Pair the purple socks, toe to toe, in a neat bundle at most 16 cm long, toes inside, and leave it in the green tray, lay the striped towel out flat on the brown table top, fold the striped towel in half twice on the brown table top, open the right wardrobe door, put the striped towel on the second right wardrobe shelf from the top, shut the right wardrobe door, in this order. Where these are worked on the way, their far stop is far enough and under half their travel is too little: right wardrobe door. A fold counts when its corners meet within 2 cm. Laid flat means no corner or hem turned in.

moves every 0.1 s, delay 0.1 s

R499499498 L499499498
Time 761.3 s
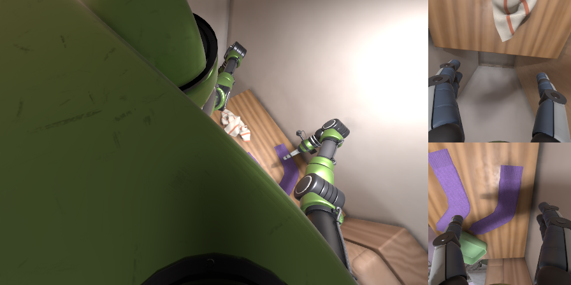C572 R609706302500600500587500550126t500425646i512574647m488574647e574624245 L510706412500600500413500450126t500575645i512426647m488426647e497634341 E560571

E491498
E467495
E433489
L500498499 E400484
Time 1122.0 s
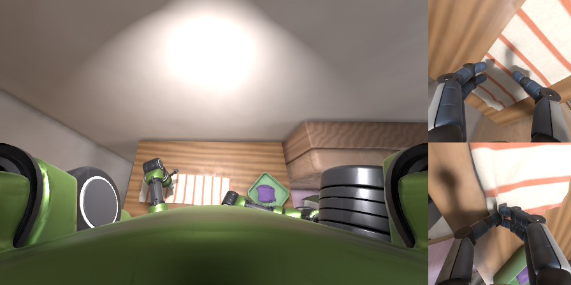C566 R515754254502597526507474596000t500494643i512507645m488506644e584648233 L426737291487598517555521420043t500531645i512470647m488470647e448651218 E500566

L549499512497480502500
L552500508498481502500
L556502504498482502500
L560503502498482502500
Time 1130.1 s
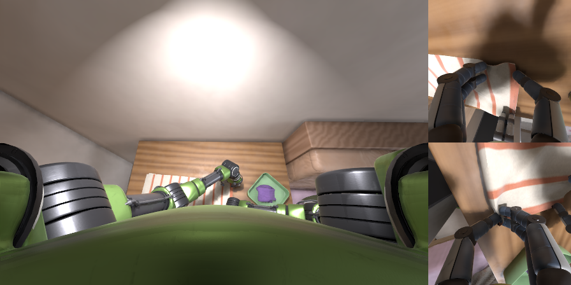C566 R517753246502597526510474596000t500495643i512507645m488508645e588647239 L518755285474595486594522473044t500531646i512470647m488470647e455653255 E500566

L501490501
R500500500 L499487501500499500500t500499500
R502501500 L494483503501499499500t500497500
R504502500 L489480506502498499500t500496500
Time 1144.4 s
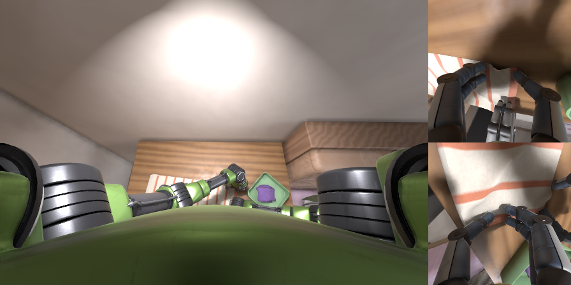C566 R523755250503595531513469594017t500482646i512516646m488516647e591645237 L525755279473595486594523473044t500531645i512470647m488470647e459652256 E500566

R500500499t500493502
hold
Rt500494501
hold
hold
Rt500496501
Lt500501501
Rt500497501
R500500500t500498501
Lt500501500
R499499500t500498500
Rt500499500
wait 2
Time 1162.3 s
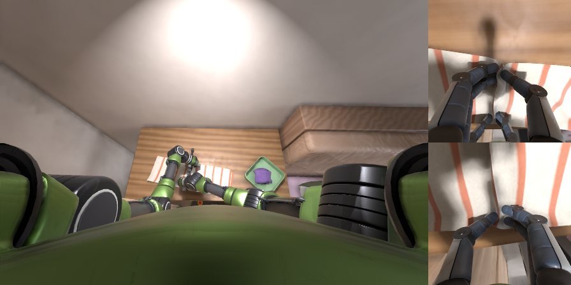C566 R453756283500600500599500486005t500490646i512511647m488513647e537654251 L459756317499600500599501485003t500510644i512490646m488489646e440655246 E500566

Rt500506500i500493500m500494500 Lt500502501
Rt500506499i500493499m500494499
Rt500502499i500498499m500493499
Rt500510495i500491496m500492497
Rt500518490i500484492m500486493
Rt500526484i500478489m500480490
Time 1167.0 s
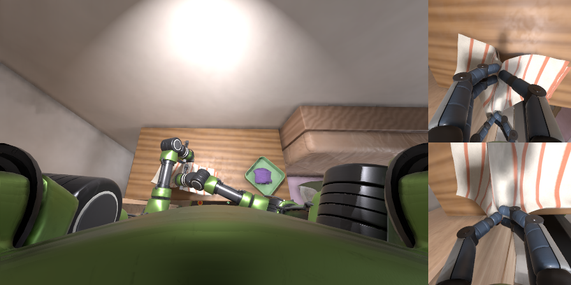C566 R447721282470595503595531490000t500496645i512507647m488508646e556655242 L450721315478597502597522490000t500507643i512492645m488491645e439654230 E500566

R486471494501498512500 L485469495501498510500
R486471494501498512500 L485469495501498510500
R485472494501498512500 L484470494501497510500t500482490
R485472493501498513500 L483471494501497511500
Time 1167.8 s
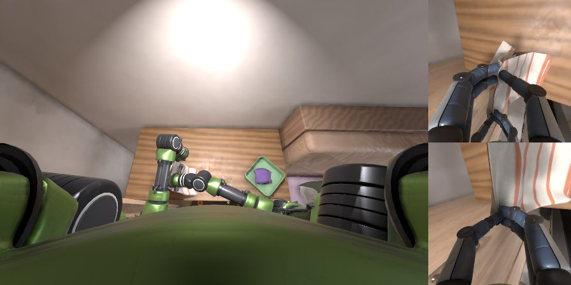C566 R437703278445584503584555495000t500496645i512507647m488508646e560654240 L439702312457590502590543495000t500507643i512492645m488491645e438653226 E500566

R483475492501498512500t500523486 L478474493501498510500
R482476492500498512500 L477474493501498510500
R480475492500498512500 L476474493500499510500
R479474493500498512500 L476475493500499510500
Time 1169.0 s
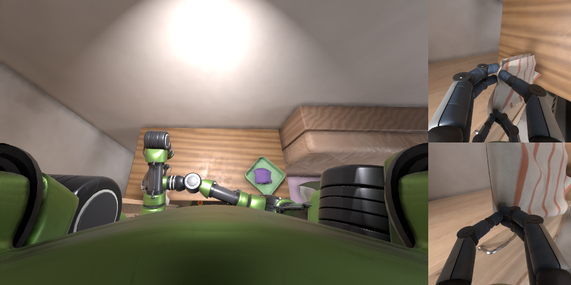C566 R417682273420560501560580499000t500496644i512507647m488508646e554655243 L419682306434575501575566499000t500507643i512492645m488491646e439652223 E500566

hold
hold
hold
hold
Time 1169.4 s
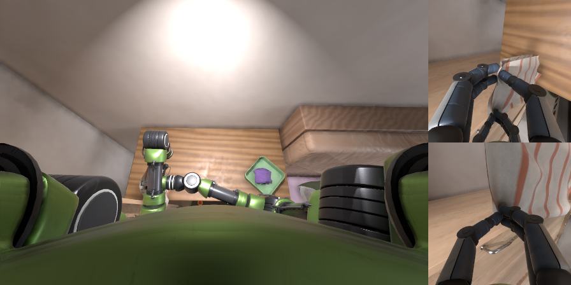C566 R417681273419559501559581499000t500496644i512507647m488508646e553655243 L418681306433574500574567499000t500507643i512492645m488491646e439652223 E500566

hold
hold
hold
hold
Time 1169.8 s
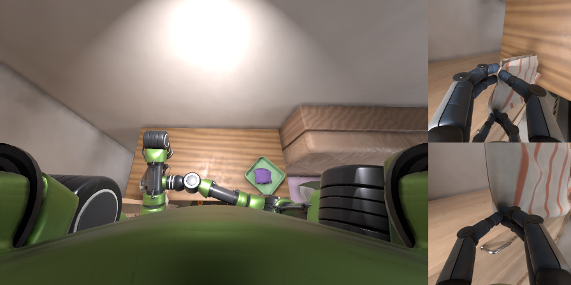C566 R417681273419559501559581499000t500496644i512507647m488508646e553655243 L418681306433574500574567499000t500507643i512492645m488491646e439652223 E500566

hold
hold
hold
hold
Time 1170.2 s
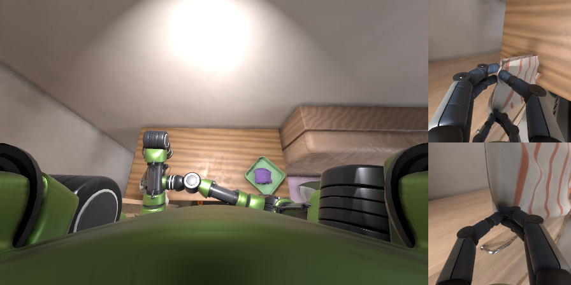C566 R417681273419559501559581499000t500496644i512507647m488508646e553655243 L418681306433574500574567499000t500507643i512492645m488491646e439652223 E500566

hold
R504500499 L506500500
R509499499501500501500 L512500501501500499500
R516499501 L520500502
R522498502502500502500 L527499503501500498500
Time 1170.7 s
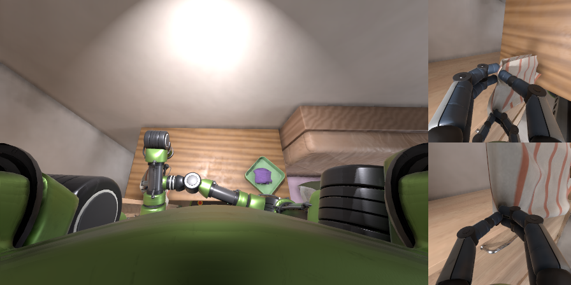C566 R417682273419559501559581499000t500496644i512507647m488508646e554655243 L419681306433574500574567499000t500507643i512492645m488491646e439652223 E500566

R527498503502500502500 L534499504501500497500
R531499504502500502500 L539499506501501497500
R532499505502500503500 L541499507502501497500
R533499505 L541499508502500496500
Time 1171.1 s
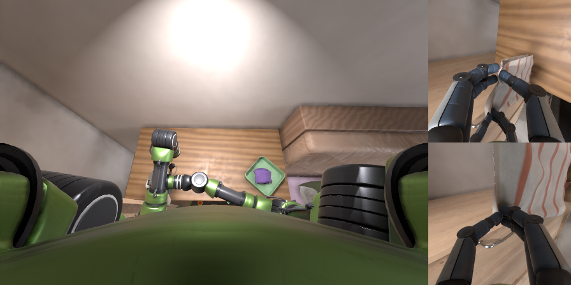C566 R425681274418557502557582501000t500496644i512507647m488508646e560654240 L428681308435576501576565500000t500507643i512492645m488491646e437653226 E500566

R532499506502500503500 L540498509502500495500
R532500506 L539498510502500494500
R531500506502500503500 L539497511502501491500
R532501505502500502500 L541497512502501488500
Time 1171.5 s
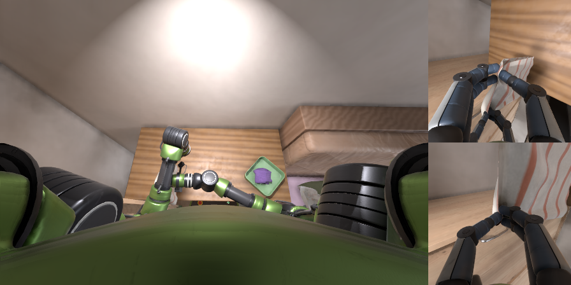C566 R435681277416555503555584502000t500496644i512507647m488508646e567653236 L440681311438578503578562501000t500507643i512492645m488490646e435654231 E500566

R532500505 L543497513502501486500
R532499505502499500500 L545497515502501485500
R532499505502499498500 L544497517503501485500
R531499505 L542497519503501484500
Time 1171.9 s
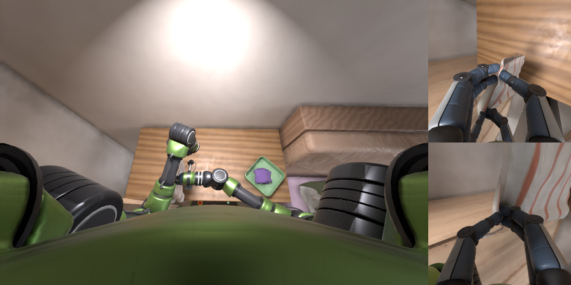C566 R445681279416553505554584504000t500496644i512507647m488508646e572651230 L453681314448585505586552501000t500507643i512493645m488490646e436654236 E500566

R531499506501499497500 L539498520503501484500
R530499506501499497500 L536499520503501483500
R530498506501499497500 L532500520504501484500m500519491
R530498506501499497500 L528500519503501484500
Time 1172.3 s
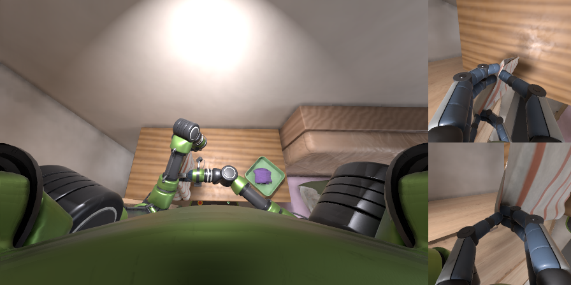C566 R455681283417556506556583505000t500497644i512508647m488508646e574649223 L465681318462592507593538501000t500507643i512493645m488488647e438655241 E500566

R529498506501499497500 L525499519501501484500
R528498506501499497500 L522499518499500484500
R527498507500499497500 L519499518497500484500
R526498509500499496500 L517499518497500484500
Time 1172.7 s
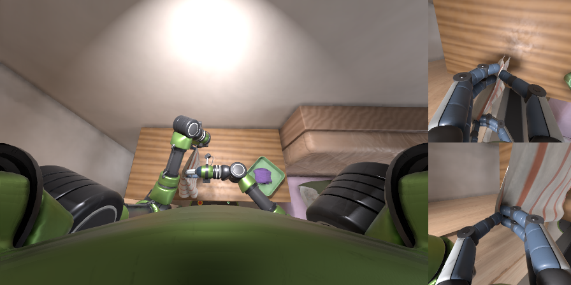C566 R465680287419558508558581507000t500497644i512508647m488508646e572648216 L474681323478597507597522500000t500507643i512492645m488488646e440655244 E500566

R524498509500499496500 L516499518496500485500
R522498509499499495500 L514499517496500485500
R521498510497499493500 L513499515495499485500
R521496511495499491500 L512500514495499485500
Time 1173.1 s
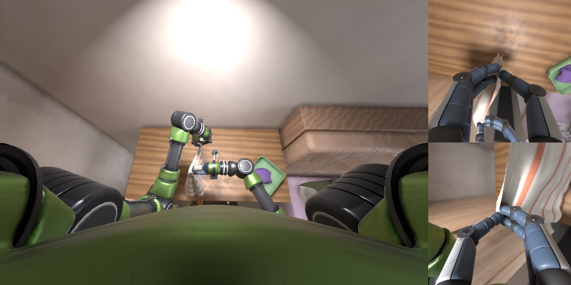C566 R473679291421561508561579507000t500497644i512508647m488508646e567647212 L479681327493600502600507500000t500507643i512492645m488489646e441655249 E500566

R521494512494499490500 L511500513495499485500
R520492513493500490500 L509500511495500485500
R519490513493500490500 L507501509495500485500
R517490513493500490500 L504501507495500486500
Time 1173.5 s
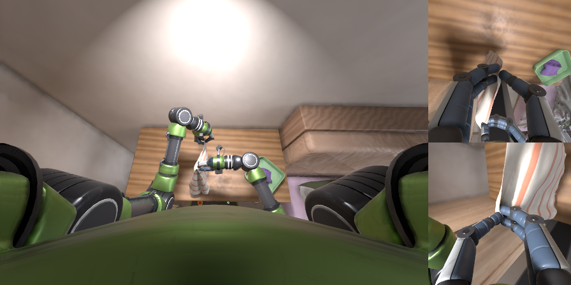C566 R479678295427568504568573503000t500497644i512508647m488508646e562648212 L483682330509600496600491500000t500507643i512492645m488490646e442654253 E500566

R514490513494500490500 L502501505494499487500
R511489512494500490500 L500502503492499488500
R507490510493500490500 L500502501490498490500
R504490509492500491500 L500502500488498491500
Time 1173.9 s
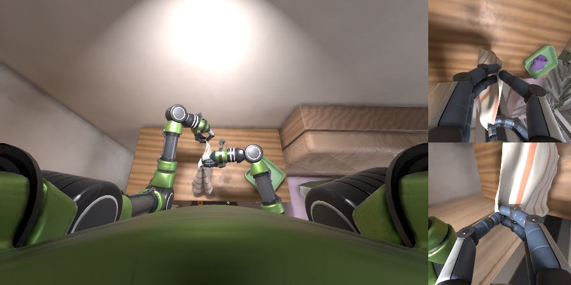C566 R484675299434575499575566498000t500497644i512508647m488508646e558650216 L485682332523597489597477502000t500507643i512492645m488491646e442654255 E500566

R501491508491499492500 L500503500487498493500
R500491507491499493500 L499504499487498493500
R499491506491499494500 L499505499487498494500
R500491506490499494500 L499506499487498494500
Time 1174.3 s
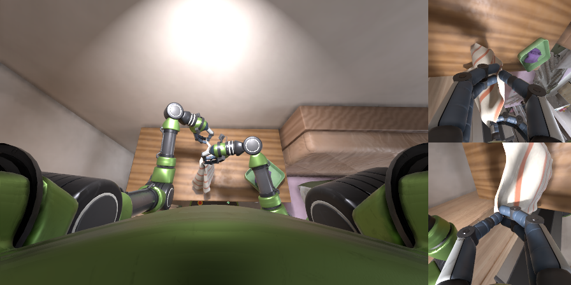C566 R485672302442581491581558493000t500497644i512508647m488508646e556652223 L485683332532592477595469507000t500507643i512492645m488491646e441654259 E500566

R500491505490499494500 L499507499486498494500
R500491505490499493500 L499507499487498493500
R500491504491499494500 L499507498487498494500
R499492502492499494500 L499506498488498494500
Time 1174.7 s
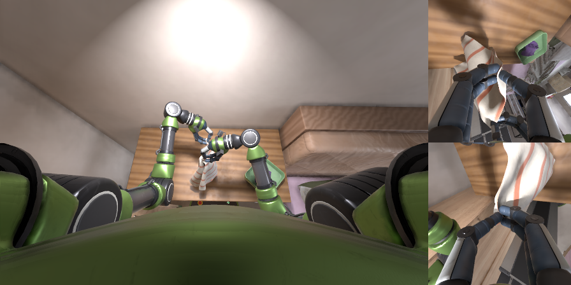C566 R485670303447583482585552488000t500497644i512508647m488508646e554654231 L485685332538585465592464514000t500507643i512492645m488491646e441653263 E500566

R499493501493499495500 L500505498490498496500
R500495500 L500503498493499497500
R500496499497500498500 L500502498496499498500
R500498499
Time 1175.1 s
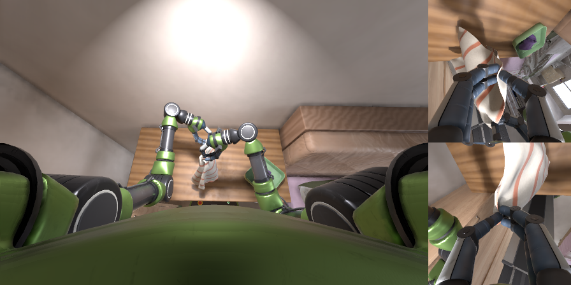C566 R485668304452584475588546485000t500497644i512508647m488508646e553654236 L485687331543579456590462520000t500507643i512492645m488491646e441652266 E500566

hold
hold
hold
hold
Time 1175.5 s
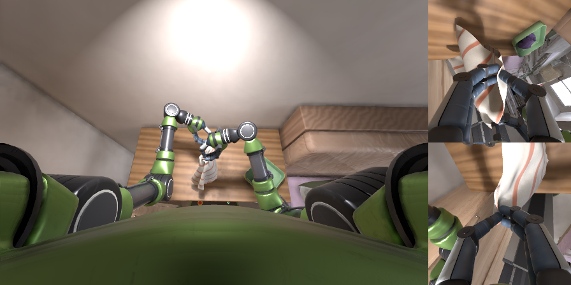C566 R485668304453584474588545484000t500497644i512508647m488508646e552655237 L485687331545577455589461521000t500507643i512492645m488491646e441652266 E500566

hold
hold
hold
hold
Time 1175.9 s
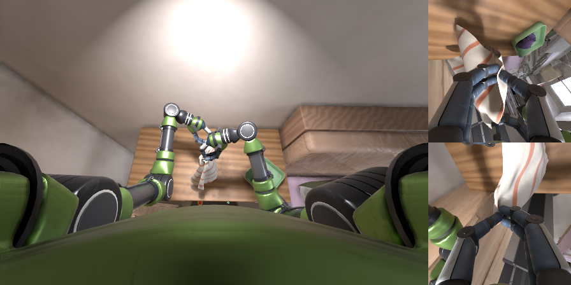C566 R485668304453584474588545484000t500497644i512508647m488508646e552655237 L485687331545577455589461522000t500507643i512492645m488491646e441652266 E500566

hold
hold
hold
hold
hold
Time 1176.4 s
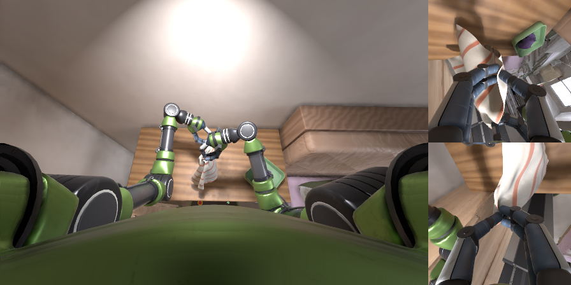C566 R485668304453584474588545484000t500497644i512508647m488508646e552655237 L485687331545577455589461521000t500507643i512492645m488491646e441652266 E500566

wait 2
Rt500522487
Rt500513492i500487493m500490494
Rt500494499i500503498m500504499
Rt500481501i500514499m500514500
Rt500478502i500516500m500515501
hold
Rt500493501i500506501m500506501
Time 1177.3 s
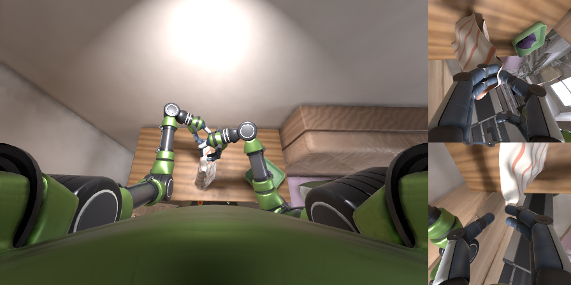C566 R485668304453584474588545484023t500479645i512520646m488520646e552655237 L485687331545577455590461521000t500507643i512492645m488491646e441652266 E500566

Rt500499500m500502500
hold
hold
hold
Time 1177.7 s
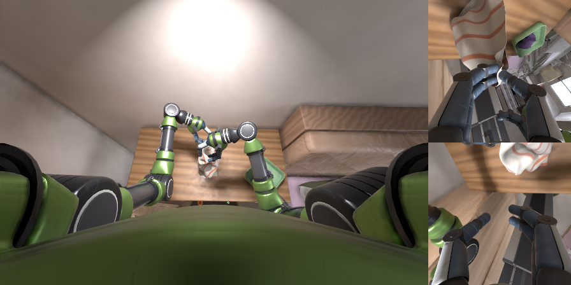C566 R485668304453584474588545484030t500476646i512523647m488523646e552655237 L485687331545577455589461521000t500507643i512492645m488491646e441652266 E500566

hold
R500499498
hold
hold
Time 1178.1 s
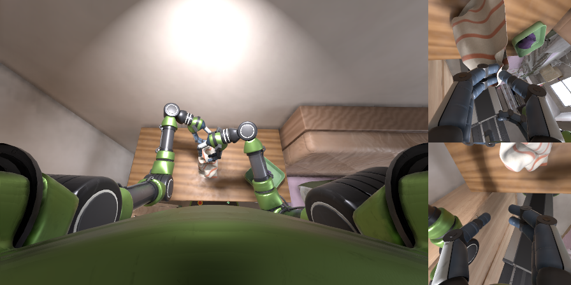C566 R485668304453584474588545484030t500476646i512523647m488523646e552655237 L485687331545577455589461521000t500507643i512492645m488491646e441652266 E500566

hold
hold
hold
R506494501t500496500i500503500m500504500 L500497499503500501500
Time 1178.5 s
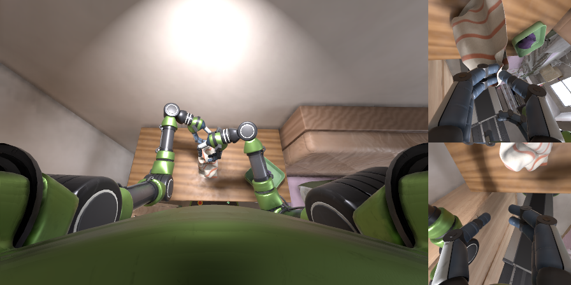C566 R485667304453584474588545484030t500476646i512523647m488523646e552655237 L485687331545577455589461521000t500507643i512492645m488491646e441652266 E500566

R512489503i500504500 L499495500506499501500
R519482505501500500500t500491500i500509500m500509500 L500491501511499502500
R523480505502500499500 L500489503515498503500
R524484502507501496500 L500486505519498504500
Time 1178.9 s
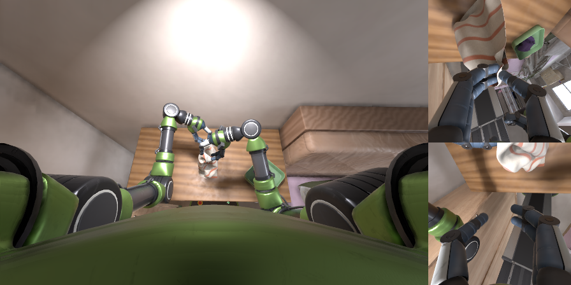C566 R489664305452584474588545485042t500470646i512529647m488529647e552655238 L485686332544581461590461519000t500507643i512492645m488491646e441653264 E500566

R524491498513502494500 L500484506522497505500
R523498494517503492500t500499500 L500481505523497505500
R522501491519503492500 L499479504524497505500
R521503489520504492500 L499479504524497505500
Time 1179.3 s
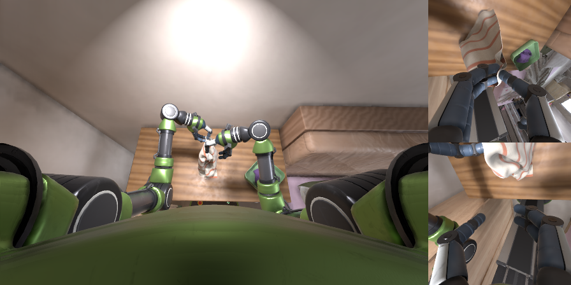C566 R496661305457589487590542488049t500466646i512533647m488533646e552654235 L485681334540590482591462513000t500507643i512492645m488491646e441654258 E500566

R519504488520504492500 L498480504524497505500
R517506488520504491500 L498480506525497505500
R514507488520504491500 L497480506525497505500
R513509487520504491500 L497479507525497505500
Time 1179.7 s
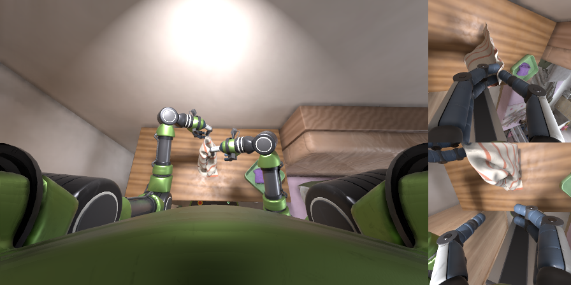C566 R502663303465593508593535492049t500466646i512533647m488533646e555652222 L484675337535593507593464506000t500507643i512492645m488491646e440655250 E500566

R512511487520504492500 L497478508525497504500
R510512487520504492500 L498476508525497503500
R508513488520504491500 L498475507525497502500
R506514490520504491500 L498474508525497502500
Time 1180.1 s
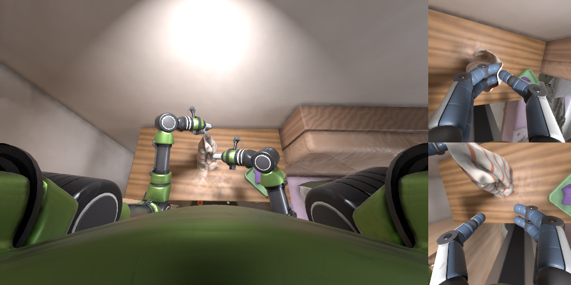C566 R506667300474592529596528495049t500466646i512533647m488533646e562646206 L483668341531589533595467500000t500507643i512492645m488491646e440655243 E500566

R505515492520504490500 L497474508525497502500
R502517496520504489500 L496474509525497503500
R499519499519503488500 L496473509525497503500
R495520504518503488500 L496473510525497503500
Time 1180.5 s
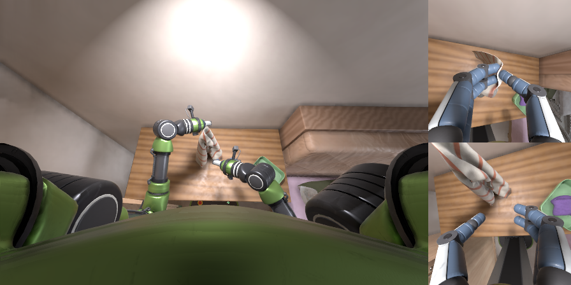C566 R508672299486586548598518495049t500466646i512533647m488533646e578639200 L482660344527578556595470495000t500507643i512492645m488491645e438654235 E500566

R492521508518502487500 L497472510525497503500
R489524512518503487500 L497471510525497503500
R486527515518503487500 L497470508525496503500
R483528517518503487500 L498470509525496503500
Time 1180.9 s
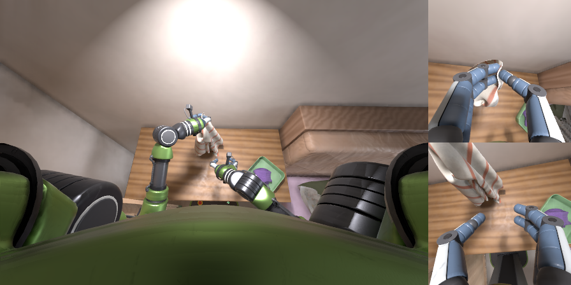C566 R506679302500577564600505495049t500466646i512533647m488533646e591638211 L481651348523561576597476491000t500507643i512492645m488491645e437653229 E500566

R481528518518503487500 L498470509524496504500
R482527519517503488500 L498470510523497504500
R483526519516502489500 L498471509521497504500
R486522516513502490500 L498475509518498503500
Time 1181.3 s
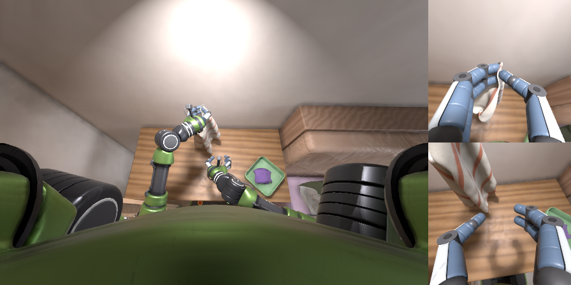C566 R501688308512563577599493491049t500466646i512533647m488533646e590644224 L481641351517541590598482489000t500507643i512492645m488491645e435653225 E500566

R488517512510501492500 L499480508514498502500
R492510507506501495500 L499487505509499501500
L500493502
hold
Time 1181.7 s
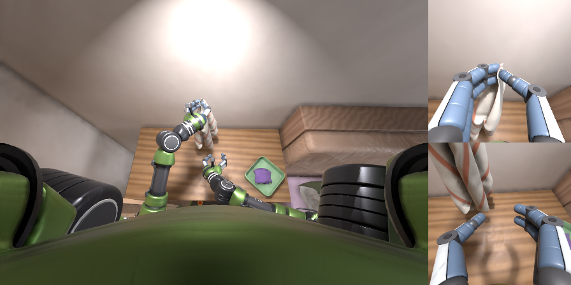C566 R498693312518554583598485488049t500466646i512533647m488533646e584647230 L480635354515528595598486489000t500507643i512492645m488491645e435653224 E500566

hold
L500500499501500500500
hold
hold
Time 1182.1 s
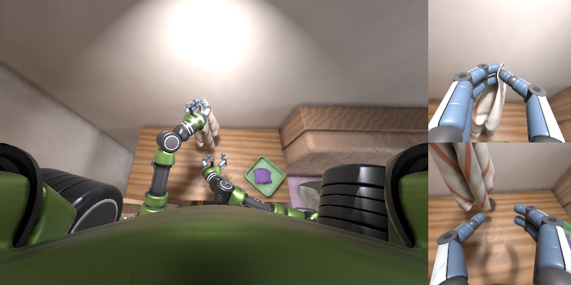C566 R497693312518553583598485488049t500466646i512533647m488533646e583648231 L480635354515527595598486489000t500507643i512492645m488491645e435653224 E500566

hold
R500500500
L500499499
hold
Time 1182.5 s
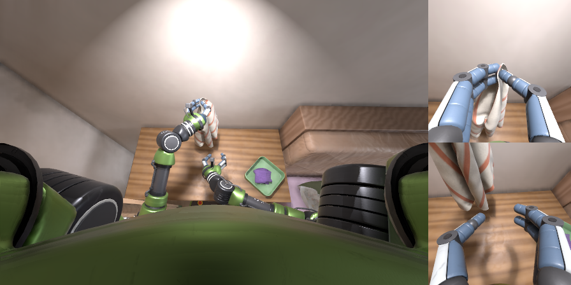C566 R497693312518553583598485488049t500466646i512533647m488533646e583648231 L480635354515526595598486489000t500507643i512492645m488491645e435653224 E500566

hold
hold
hold
hold
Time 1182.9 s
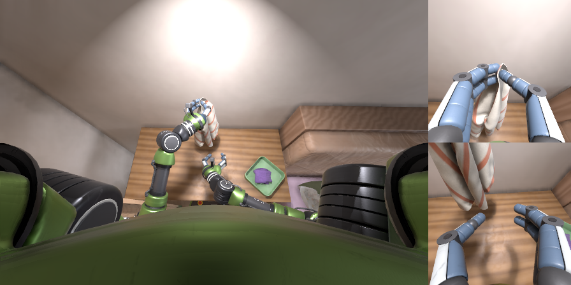C566 R497693312518553583598485488049t500466646i512533647m488533646e583648230 L480635354515526595598486489000t500507643i512492645m488491645e435653224 E500566

hold
hold
hold
hold
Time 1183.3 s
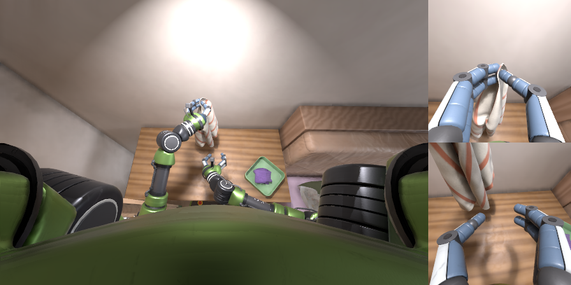C566 R497693312518553583598485488049t500466646i512533647m488533646e583648230 L480635354515526595598486489000t500507643i512492645m488491645e435653224 E500566

hold
hold
hold
hold
